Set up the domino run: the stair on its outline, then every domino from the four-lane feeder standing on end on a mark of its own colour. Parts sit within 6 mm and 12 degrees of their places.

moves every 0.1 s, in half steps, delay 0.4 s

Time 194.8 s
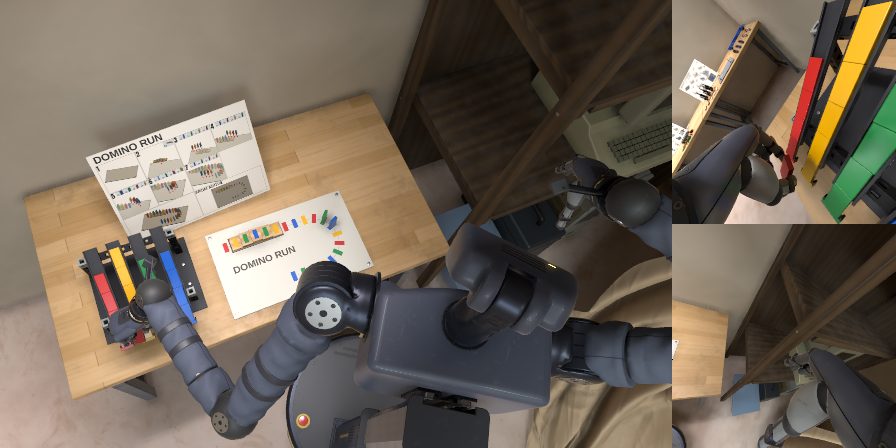C566 R628719366500600500517500598096t515488623i521606624m504606625r487607622l472604602e681667285 L414839322516598486598485512009t515470624i515435625m506456565r491459557l479459552e479784266

L598502582521534484500r500498499e513510504
L594502585522536486500
L592504586522536486500
L591506588523534484500
L588508589523534484500
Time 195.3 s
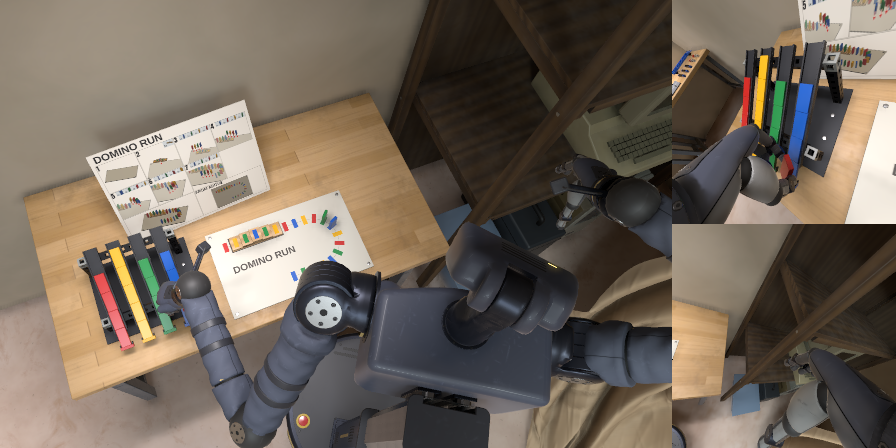C566 R628719366500600500517500598096t515488623i521606624m504606625r487607622l472604602e681667285 L442838343527596498593474476010t515470624i515435625m506455563r490458556l478458551e487787264

L587508591522534486500
L587510592522534486500
L584512593522534486500
L584514593522536486500
L583514595520536485500
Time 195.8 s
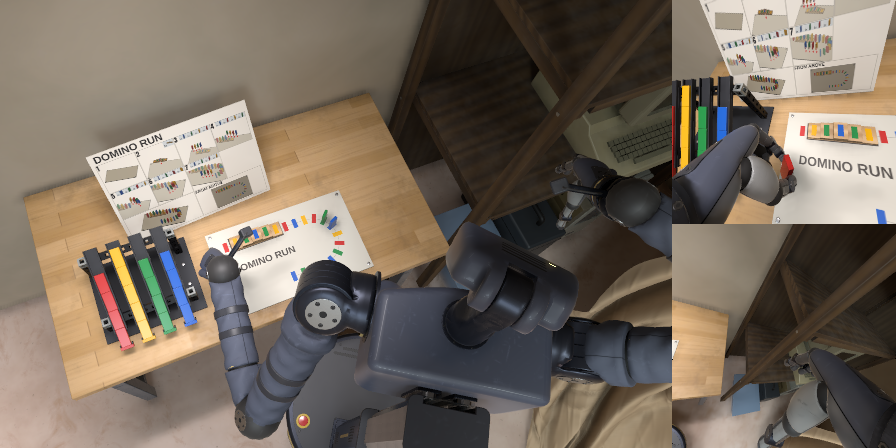C566 R627719366500600500517500598096t515488623i521606624m504606625r487607622l472604602e681667285 L468839367540592506576471441010t515470624i515435625m506455563r490457556l478458551e488793271

L581518594520534485500
L582522593522534486500
L579526585522534486500
L572530572522534486500
L563532554522534486500
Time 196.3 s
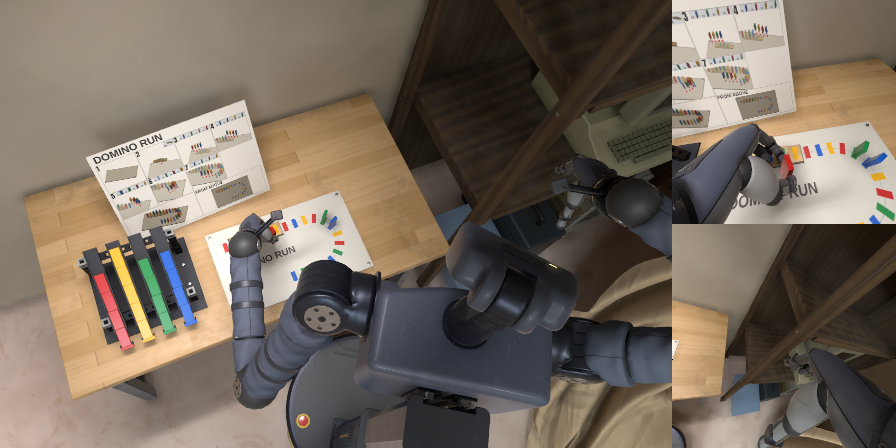C566 R627719366500600500517500598096t515488623i521606624m504606625r487607622l472604602e681667285 L491843393554584508548477415010t515470624i515435625m506455563r490457556l478458551e485800288

L550534535522534486500
L534530521519530487500
L522524510516524490500
L512514503512516493500
L504506500506508496500
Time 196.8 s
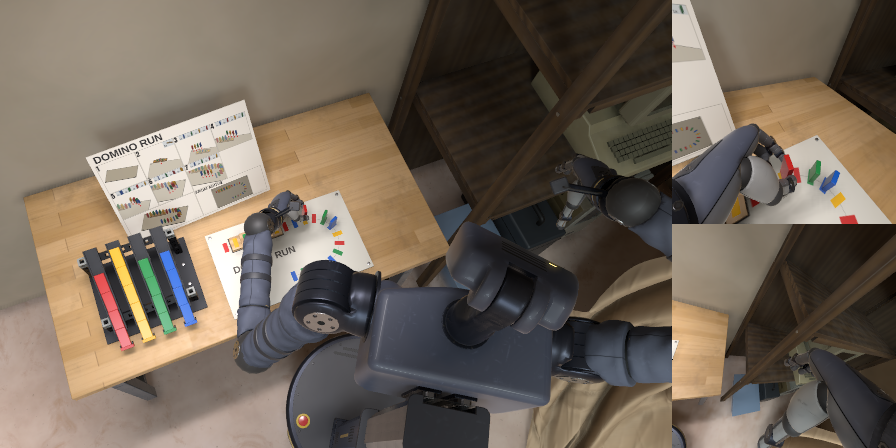C566 R628719366500600500517500598096t515488623i521606624m504606625r487607622l472604602e682667285 L511850410566575504515492401010t515470624i515435625m506455563r490457556l478458551e483803305

hold
hold
hold
hold
hold
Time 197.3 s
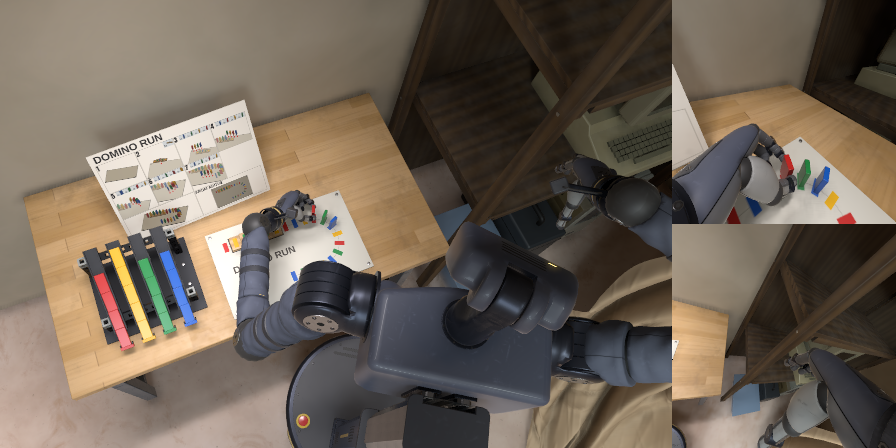C566 R627719366500600500517500598096t515488623i521606624m504606625r487607622l472604602e682667285 L514854411571571501502500400010t515470624i515435625m506455563r490457556l478458551e483804309

hold
L498500499
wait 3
L506512501
L512522499499498502500
L510522498
L503516499
